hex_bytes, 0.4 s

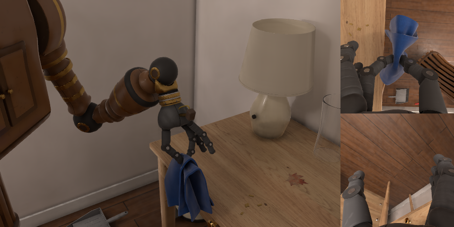R 1 704 275, 0 100 0, 27 0 96, 126, tips 0 -75 145, 23 74 147, 0 74 147, -23 74 147. L 27 546 735, 21 90 -38, -88 0 -48, 4, tips 0 11 145, 23 -77 145, 0 -10 147, -23 -78 145. Camera 722, -1 49 87, 100 1 0

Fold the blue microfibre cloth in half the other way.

8008008008008008000008008008008008008008008008008008008007528029767F977C7FDFFF800800800800800800800800800800800800
